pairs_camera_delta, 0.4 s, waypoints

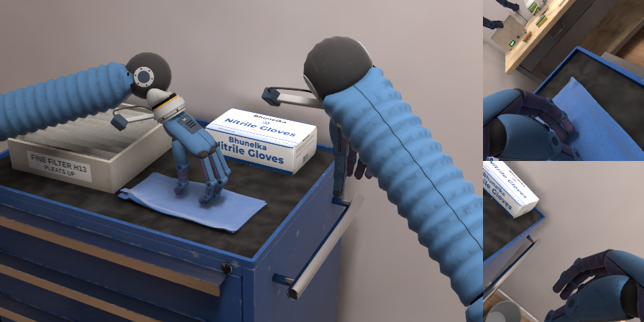R 162 27 1047, 2 88 47, 49 -41 77, 50, tips 15 9 144, 23 73 142, 6 74 142, -10 74 138. L -96 59 1297, -1 88 48, -87 -24 42, 44, tips 15 -12 144, 23 -71 142, 6 -71 142, -10 -71 137. Camera 1639, -1 -88 -47

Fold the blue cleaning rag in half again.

R: position x=+0 y=+0 z=+0 grip=-1 thumb thumb_x=+0 thumb_y=+0 thumb_z=-1 index index_x=+0 index_y=+0 index_z=+0 ring ring_x=+0 ring_y=+0 ring_z=+0 | L: position x=+0 y=+7 z=+3 rotation rx=+0.5 ry=-0.3 rz=+0.3 grip=+1 thumb thumb_x=+0 thumb_y=-1 thumb_z=+0 index index_x=+0 index_y=+0 index_z=+0 ring ring_x=+0 ring_y=+1 ring_z=+0
